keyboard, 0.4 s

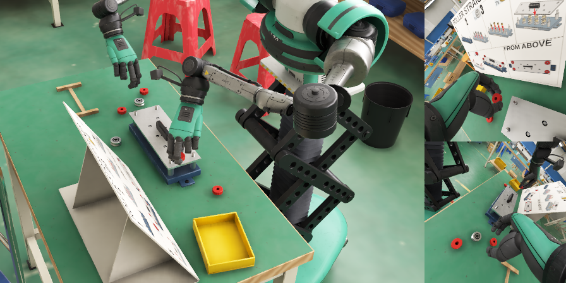R -205 961 1493, 0 100 0, 55 0 -83, 36, tips 15 21 125, 24 72 125, 6 72 125, -10 40 66, -21 39 59. L -38 942 1128, 0 100 0, 24 0 97, 17, tips 15 -30 124, 25 -60 125, 6 -63 125, -10 -43 56, -22 -42 51. Base. Camera 1053, 3 62 78, 100 -5 0

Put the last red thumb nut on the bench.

L> d23 f22 s34 e17 x15 middle 0 1 -1
